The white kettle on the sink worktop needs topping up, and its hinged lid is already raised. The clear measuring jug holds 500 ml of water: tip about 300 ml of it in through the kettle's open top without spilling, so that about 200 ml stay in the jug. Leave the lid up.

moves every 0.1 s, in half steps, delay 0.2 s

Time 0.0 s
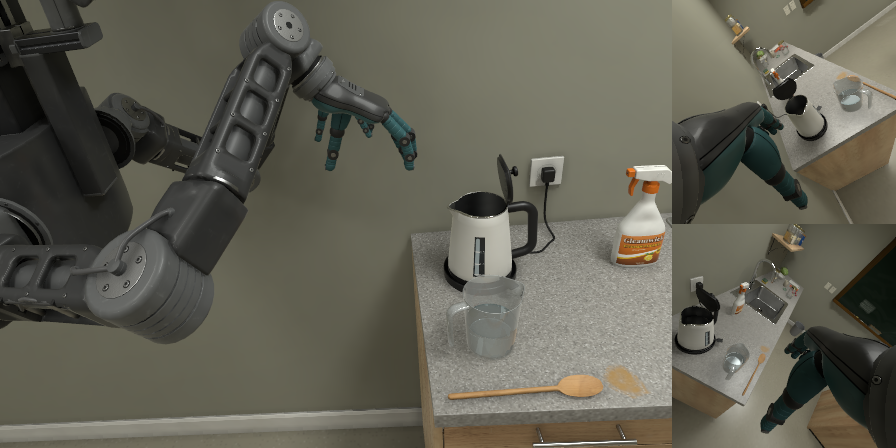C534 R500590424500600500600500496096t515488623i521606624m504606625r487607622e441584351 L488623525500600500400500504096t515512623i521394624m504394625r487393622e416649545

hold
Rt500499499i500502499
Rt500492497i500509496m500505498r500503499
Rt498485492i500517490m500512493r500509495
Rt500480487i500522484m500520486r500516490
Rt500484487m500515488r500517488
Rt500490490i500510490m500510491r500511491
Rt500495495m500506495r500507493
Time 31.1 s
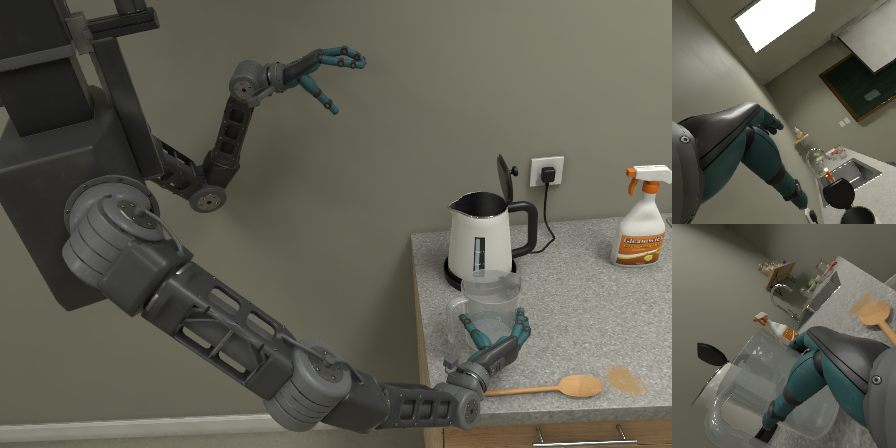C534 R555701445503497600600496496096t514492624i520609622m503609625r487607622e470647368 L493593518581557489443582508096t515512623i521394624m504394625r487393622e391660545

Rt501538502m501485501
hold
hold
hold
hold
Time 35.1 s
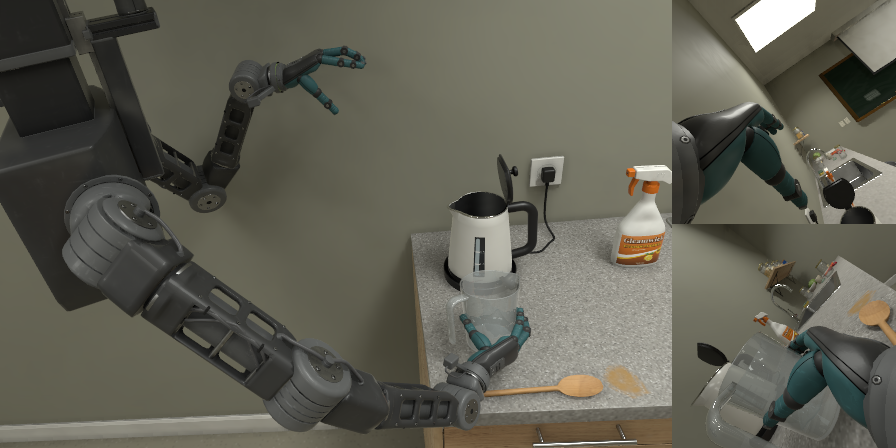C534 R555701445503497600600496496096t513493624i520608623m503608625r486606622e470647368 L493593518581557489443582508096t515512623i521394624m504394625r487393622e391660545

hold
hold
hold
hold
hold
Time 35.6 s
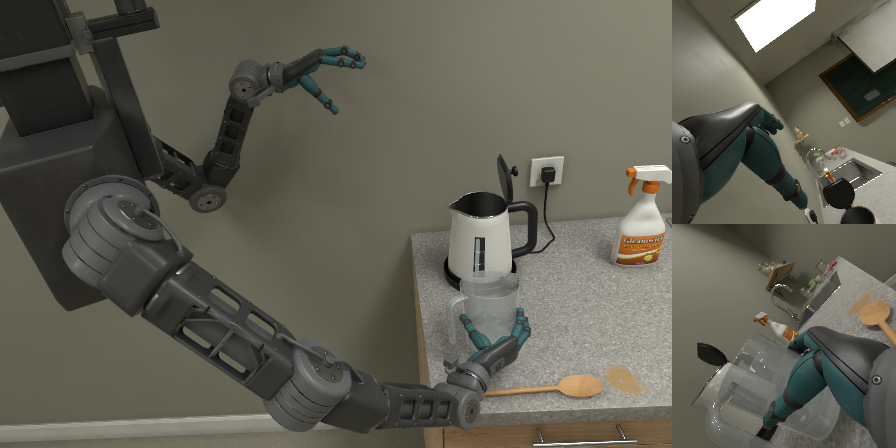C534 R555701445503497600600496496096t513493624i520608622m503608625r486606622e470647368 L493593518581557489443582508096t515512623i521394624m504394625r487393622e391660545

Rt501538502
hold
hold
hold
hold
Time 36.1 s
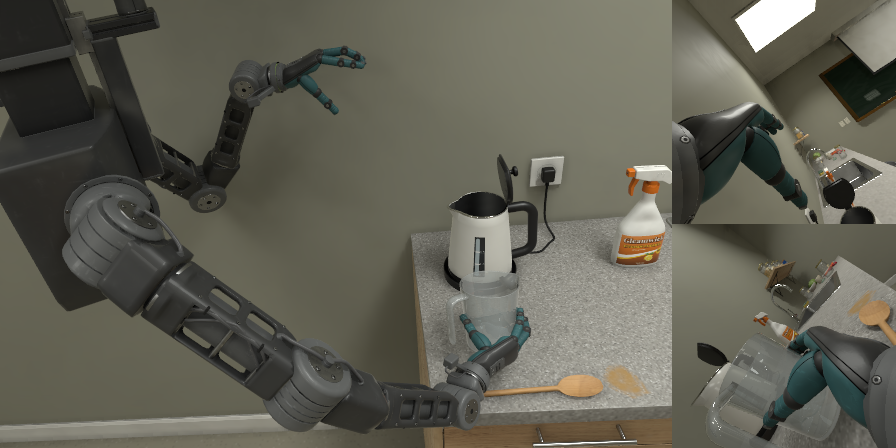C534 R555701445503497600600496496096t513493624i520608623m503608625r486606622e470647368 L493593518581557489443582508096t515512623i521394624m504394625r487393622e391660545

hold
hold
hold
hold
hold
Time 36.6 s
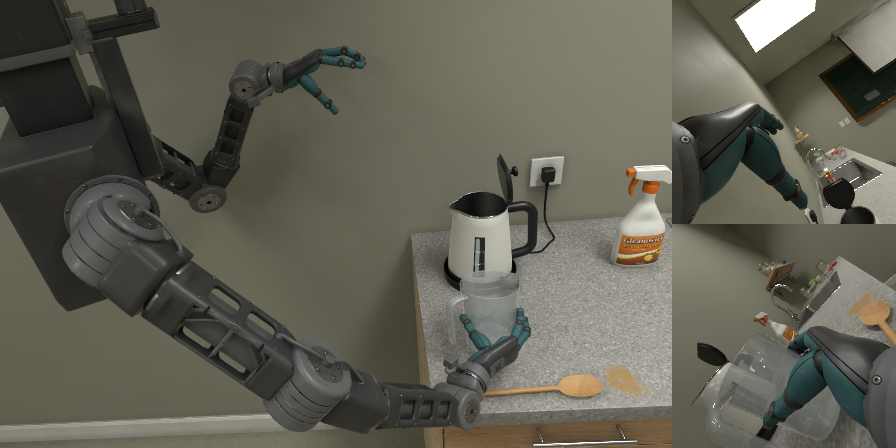C534 R555701445503497600600496496096t513493624i520608622m503608625r486606622e470647368 L493594518581557489443582508096t515512623i521394624m504394625r487393622e391660545

Rt502538502
hold
hold
hold
hold
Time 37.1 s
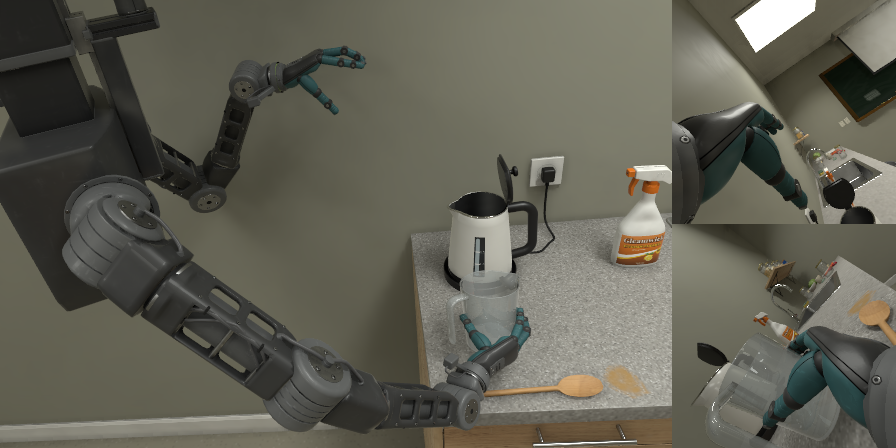C534 R555701445503497600600496496096t514493624i520608622m503608625r486606622e470647368 L493593518581557489443582508096t515512623i521394624m504394625r487393622e391660545

hold
hold
hold
hold
hold
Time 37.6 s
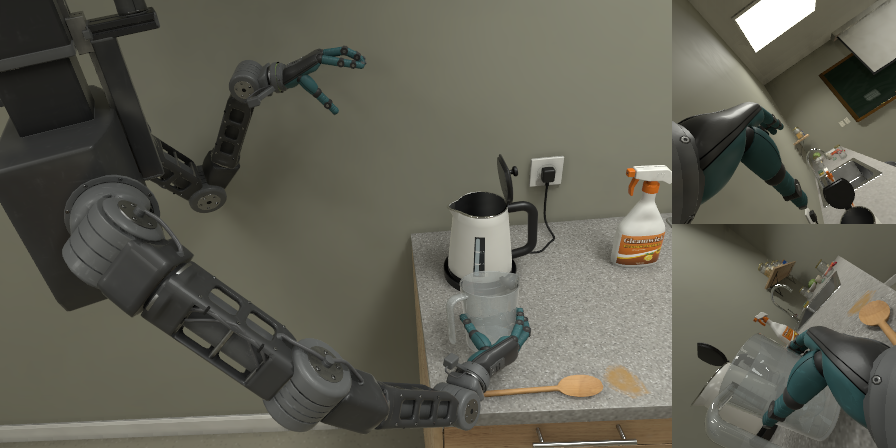C534 R555701445503497600600496496096t514493624i520608622m503608625r486606622e470647368 L493593518581557489443582508096t515512623i521394624m504394625r487393622e391660545

hold
hold
hold
hold
hold
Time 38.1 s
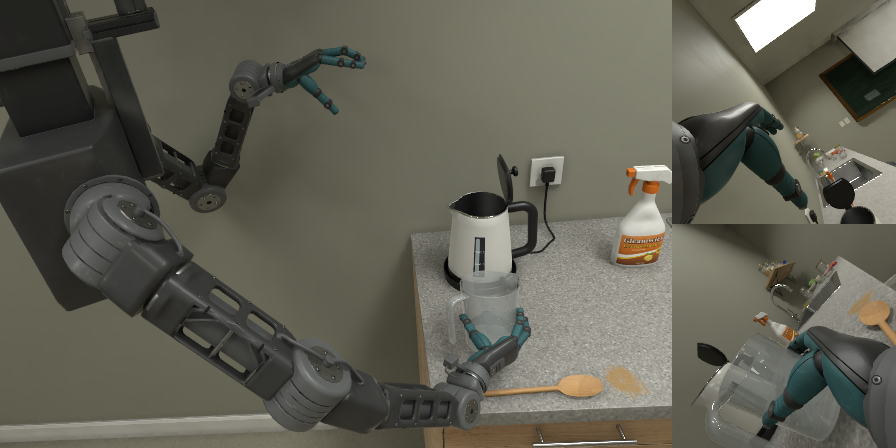C534 R555701445503497600600496496096t514493624i520608623m503608625r486606622e470647368 L493593518581557489443582508096t515512623i521394624m504394625r487393622e391660545

hold
hold
hold
hold
hold
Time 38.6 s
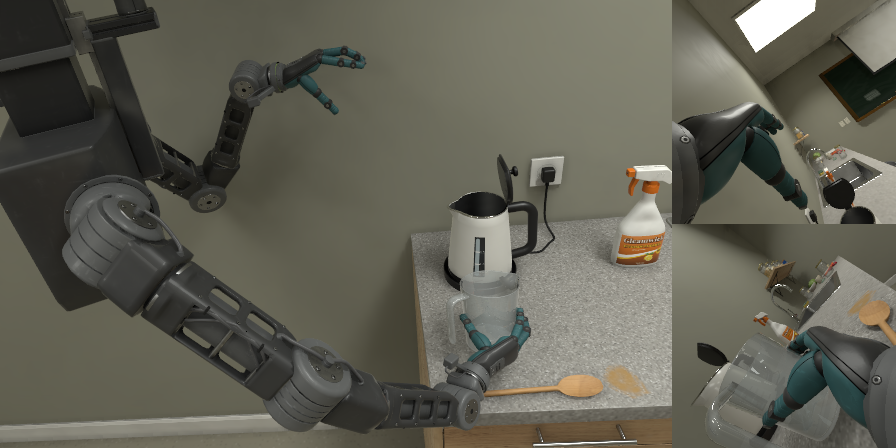C534 R555701445503497600600496496096t514493624i520608623m503608625r486606622e470647368 L493593518581557489443582508096t515512623i521394624m504394625r487393622e391660545

hold
hold
hold
Rt500537502
hold
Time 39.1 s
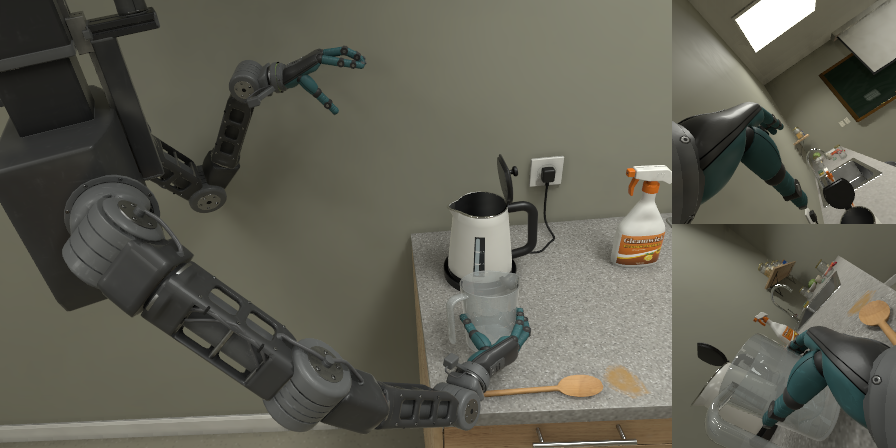C534 R555701445503497600600496496096t514493624i520608623m503608625r486606622e470647368 L493593518581557489443582508096t515512623i521394624m504394625r487393622e391660545

hold
hold
hold
hold
hold
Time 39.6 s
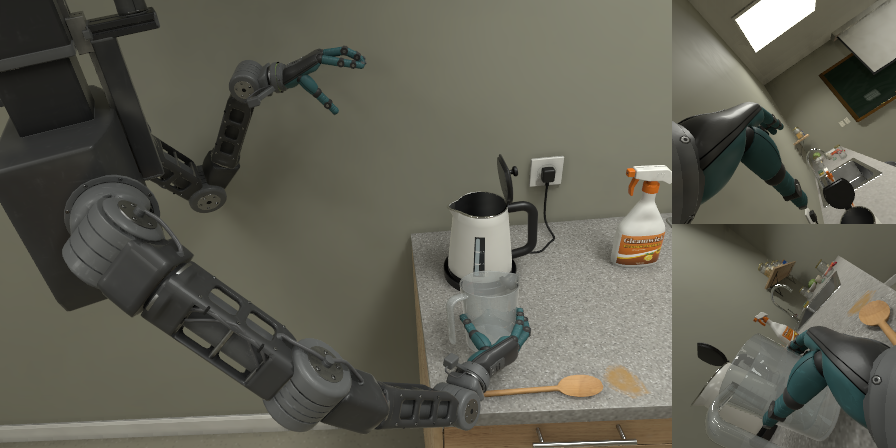C534 R555701445503497600600496496096t514493624i520608623m503608625r486606622e470647368 L493593518581557489443582508096t515512623i521394624m504394625r487393622e391660545

hold
hold
hold
hold
hold
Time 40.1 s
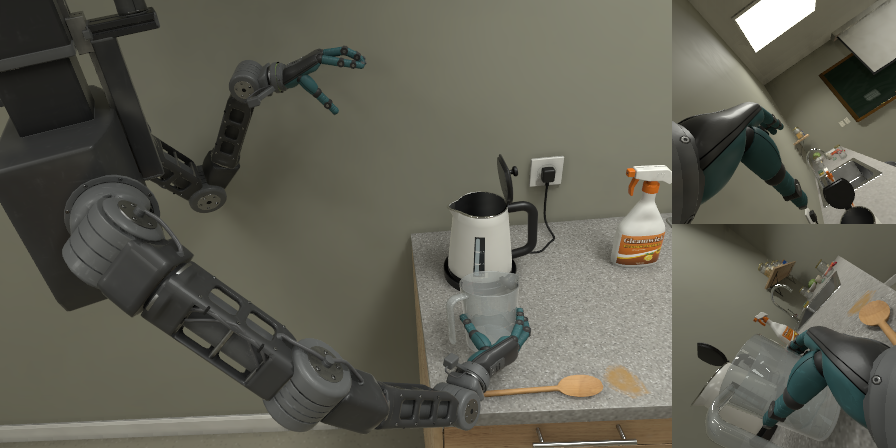C534 R555701445503497600600496496096t514493624i520608623m503608625r486606622e470647368 L493593518581557489443582508096t515512623i521394624m504394625r487393622e391660545

hold
hold
hold
hold
hold
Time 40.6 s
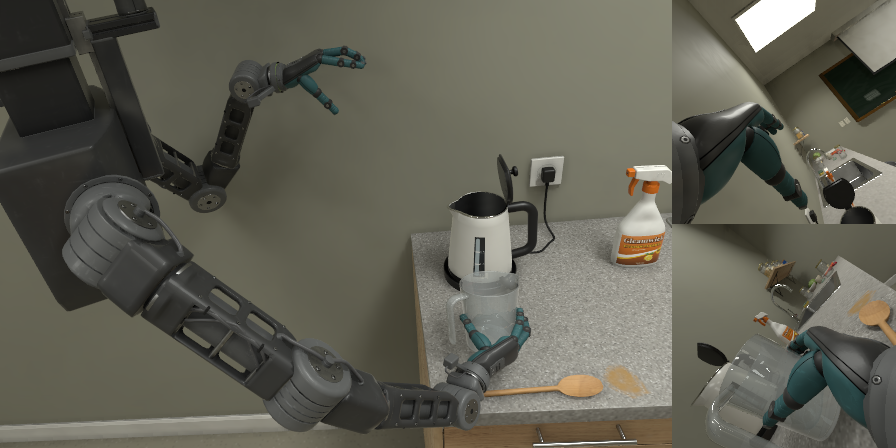C534 R555701445503497600600496496096t514493624i520608623m503608625r486606622e470647368 L493594518581557489443582508096t515512623i521394624m504394625r487393622e391660545

hold
hold
hold
hold
hold
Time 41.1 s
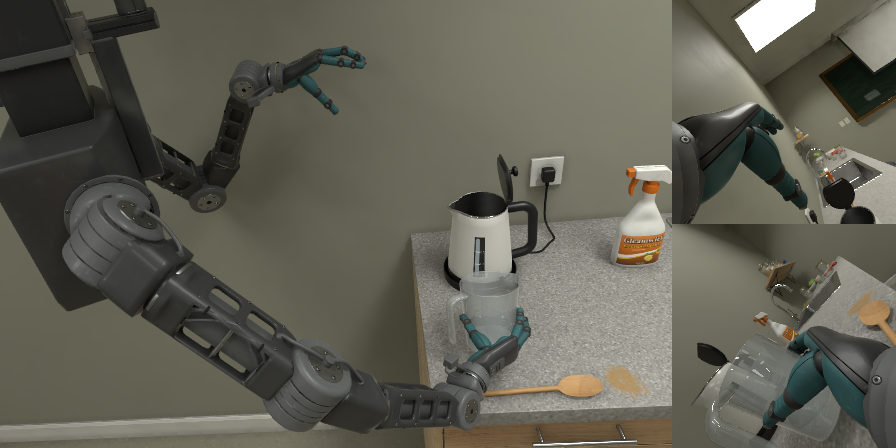C534 R555701445503497600600496496096t514493624i520608623m503608625r486606622e470647368 L493593518581557489443582508096t515512623i521394624m504394625r487393622e391660545

hold
hold
hold
hold
hold
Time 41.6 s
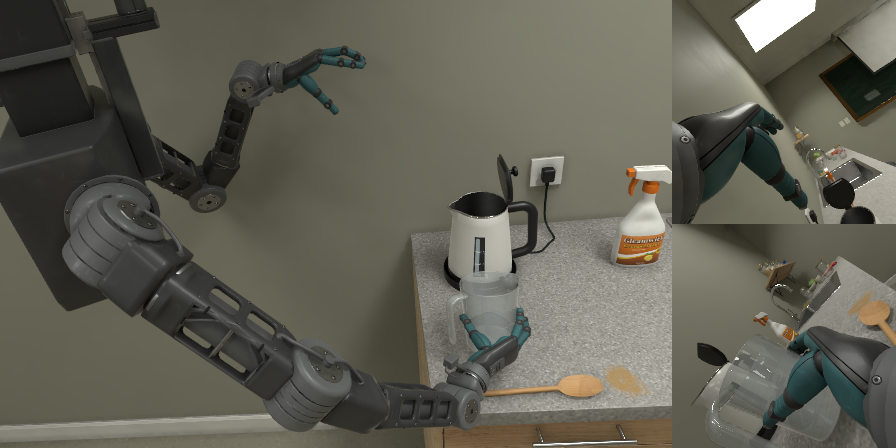C534 R555701445503497600600496496096t514493624i520608623m503608625r486606622e470647368 L493594518581557489443582508096t515512623i521394624m504394625r487393622e391660545

hold
R501500497
R501502494
R500506493
R500506493
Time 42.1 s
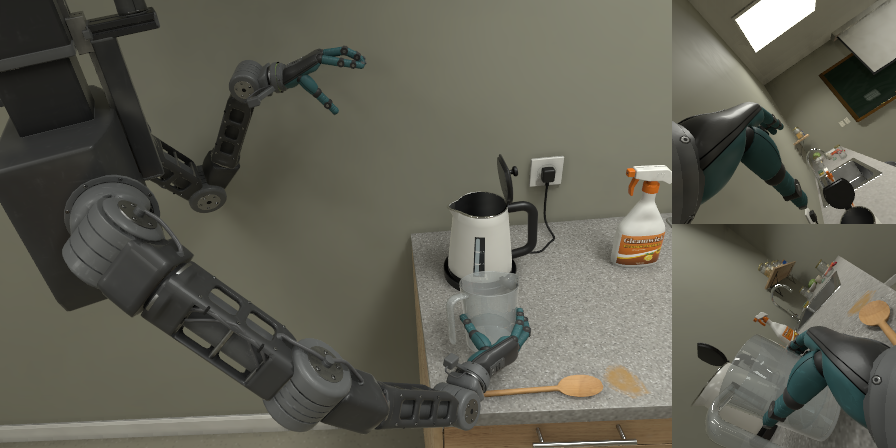C534 R555701445503497600600496496096t514493624i520608623m503608625r486606622e470648368 L493593518581557489443582508096t515512623i521394624m504394625r487393622e391660545

R500506490
R500508490
R500508490
R499508491
R499508491t498537502i501488504
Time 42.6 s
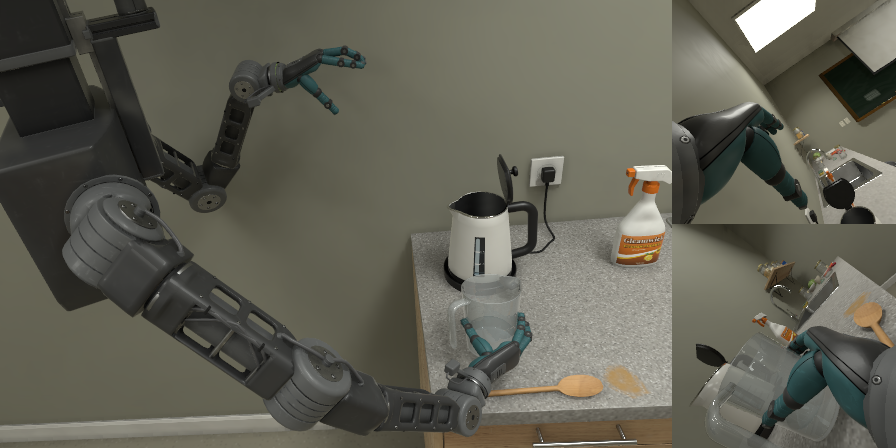C534 R555702442503496600600496496096t515493625i520608622m503608625r487606623e470648369 L493593518581557489443582508096t515512623i521394624m504394625r487393622e391660545

R499508491
R500508493
R501506494
R501504497
R500502500
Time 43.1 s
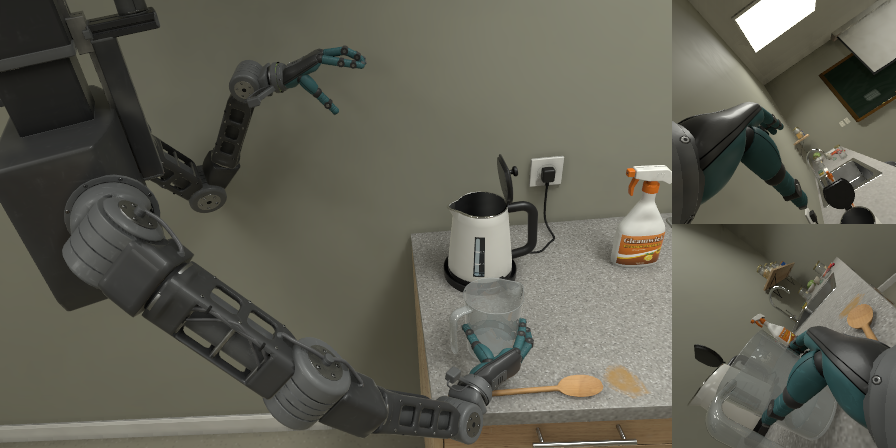C534 R555704440504496600600495496096t515494625i520609623m504608625r487605623e470649370 L493594518581557489443582508096t515512623i521394624m504394625r487393622e391660545

Rt496536501i501488503
hold
Rt497529503i501490503m500489502r501490502
R501502502t499511502i500496501m500496501r500496501
R504502502t500499500i500501500m500501500r500501500
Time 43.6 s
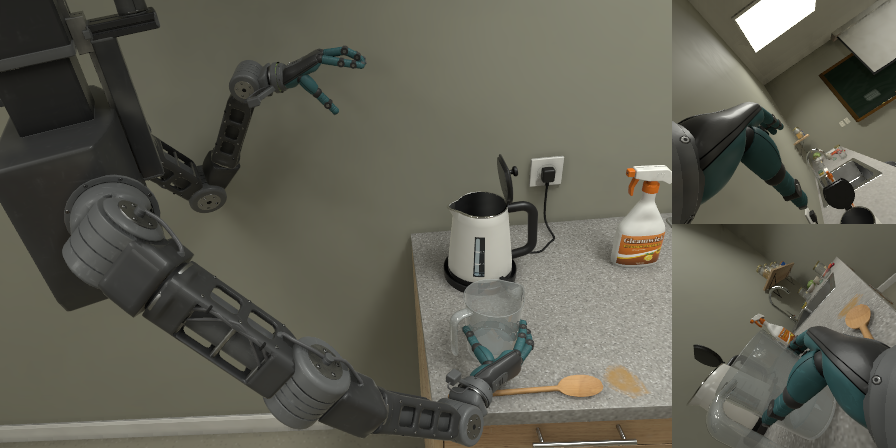C534 R555704440503496600600495496096t515494625i521609622m504608625r487605623e470649370 L493594518581557489443582508096t515512623i521394624m504394625r487393622e391660545

Rt500498499i500503498m500503498r500503498
R506498501t501496499i500505497m500505497r500504497
R507498495t501487493i500509493m500510493r500508495
R508498490t501485492i500506497m500505497r500508496
R511498478t500488493i500501500r500506497
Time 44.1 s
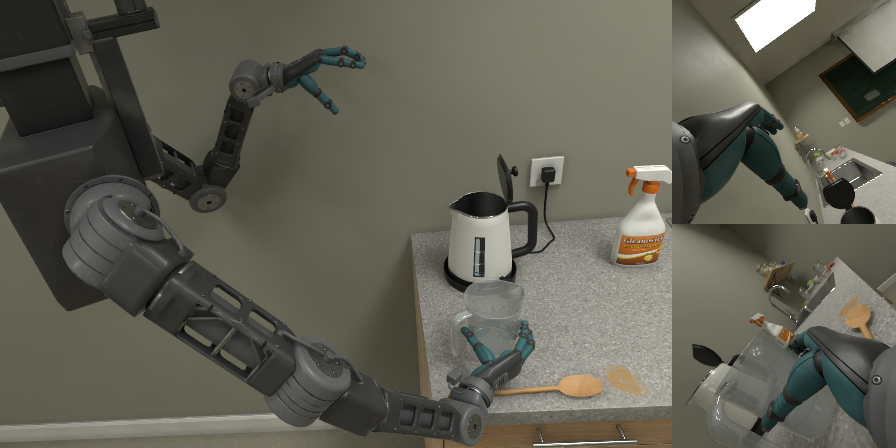C534 R556705440503496600600496497096t515486622i521614619m504613621r487610620e470649371 L493593518581557489443582508096t515512623i521394624m504394625r487393622e391660545

R515496465t499497498
R520488452t502501500
R522480444t502503501
R518464441
R508446445t499501500
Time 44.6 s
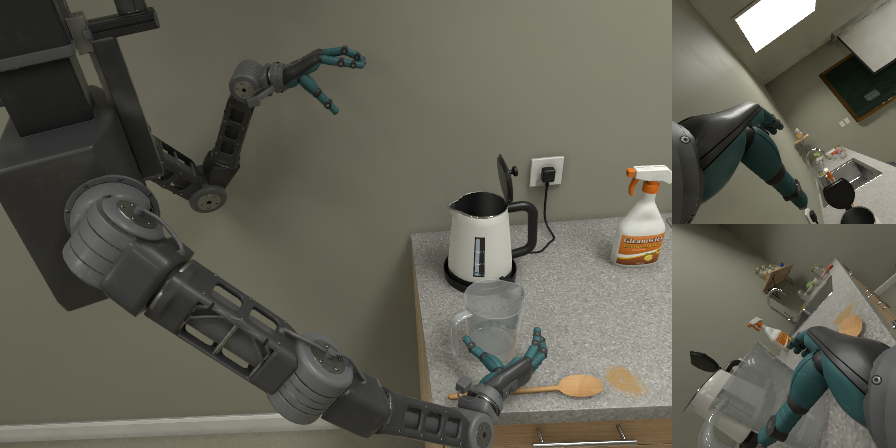C534 R560702430503497600600496496096t517478617i521615619m504616620r487616617e471647370 L493593518581557489443582508096t515512623i521394624m504394625r487393622e391660545

R502432450
R493426459
R488422469
R486422473
R484422477
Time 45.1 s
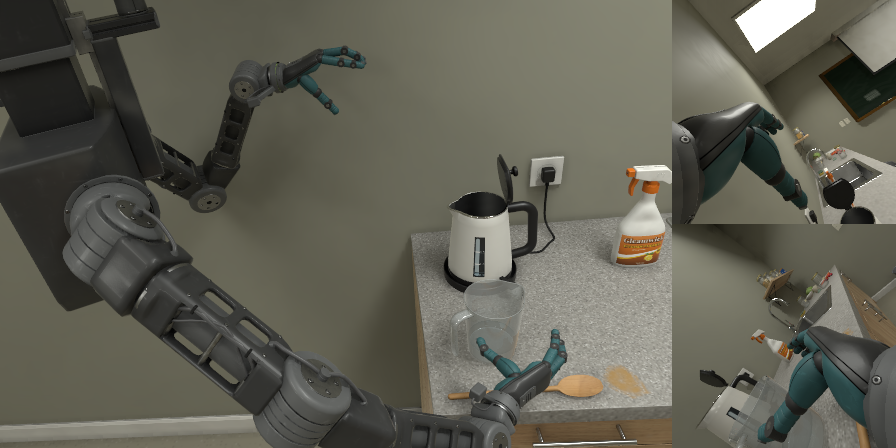C534 R560687418504497600600496496096t516479617i521615619m504616620r487616617e470634347 L493593518581557489443582508096t515512623i521394624m504394625r487393622e391660545

R482422481
R484440487
R489462491
R493482497
hold
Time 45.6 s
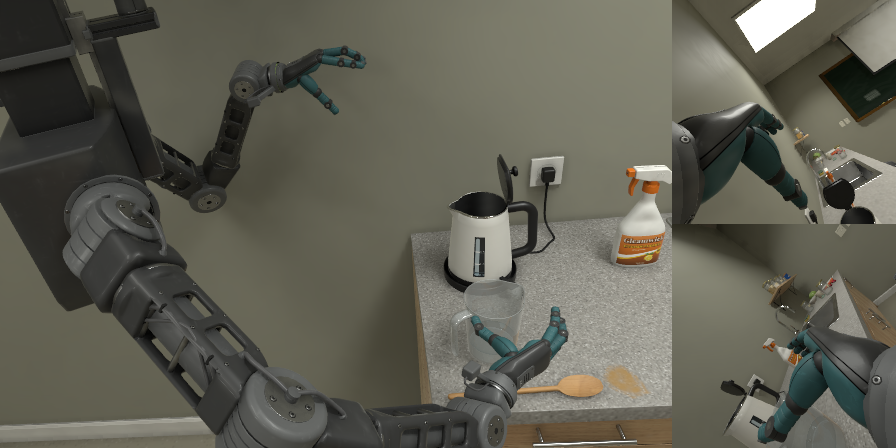C534 R556668413504497600600496496096t516479617i521615619m504616620r487616617e465623334 L493593518581557489443582508096t515512623i521394624m504394625r487393622e391660545

hold
R500502500
hold
hold
hold
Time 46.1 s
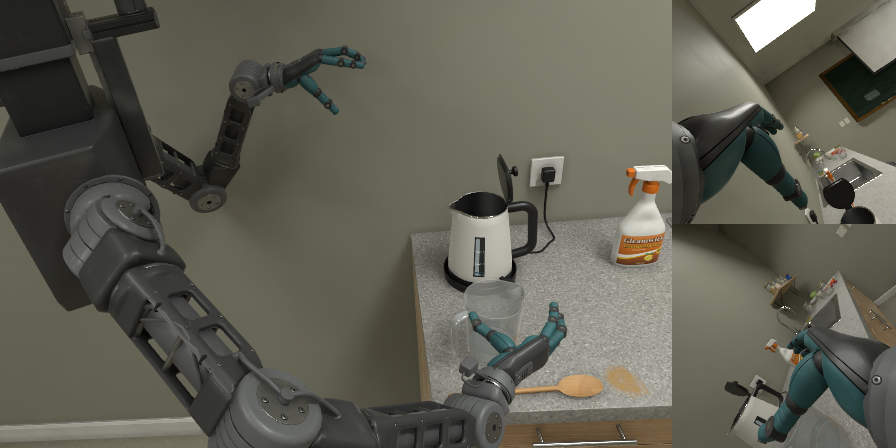C534 R556667413503496600600496496096t516479617i521615619m504616620r487616617e465622333 L493593518581557489443582508096t515512623i521394624m504394625r487393622e391660545

hold
hold
hold
hold
hold
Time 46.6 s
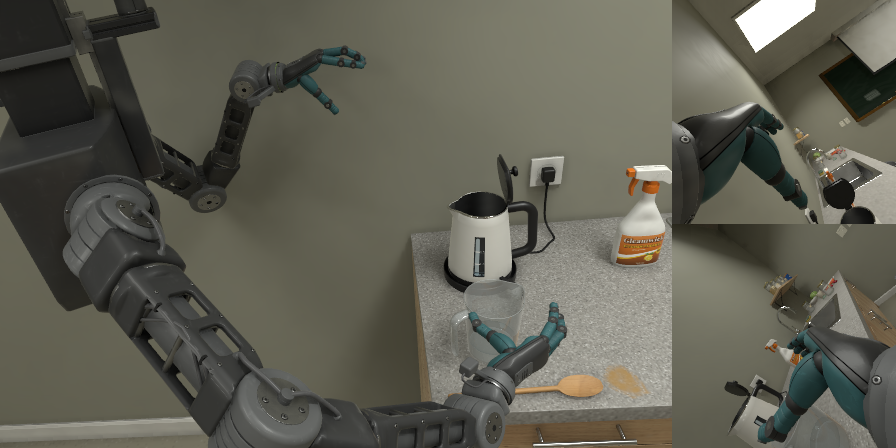C534 R556667413503496600600496496096t516479617i521615619m504616620r487616617e465622333 L493593518581557489443582508096t515512623i521394624m504394625r487393622e391660545

hold
hold
hold
hold
hold
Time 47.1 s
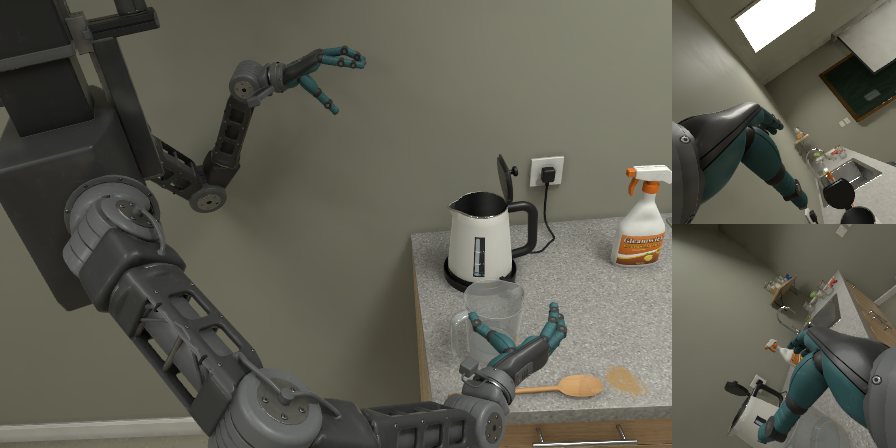C534 R556667413503496600600496496096t516479617i521615619m504616620r487616617e465622333 L493593518581557489443582508096t515512623i521394624m504394625r487393622e391660545

hold
hold
hold
hold
hold
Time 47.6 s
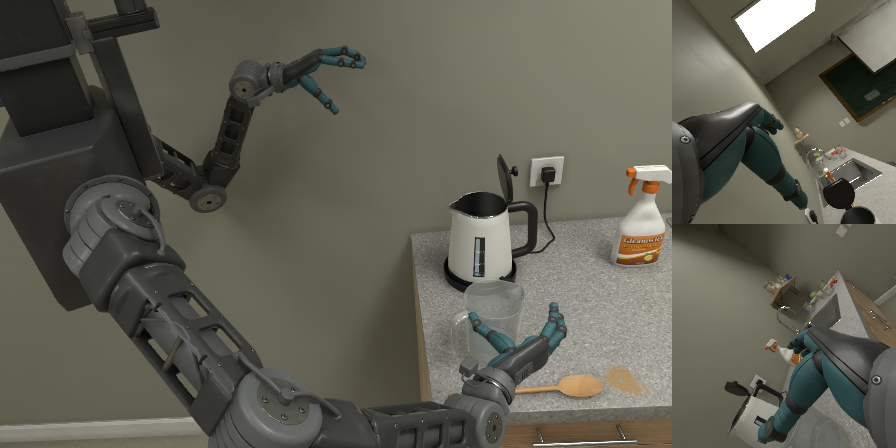C534 R556667413503496600600496496096t516479617i521615619m504616620r487616617e465622333 L493593518581557489443582508096t515512623i521394624m504394625r487393622e391660545

done
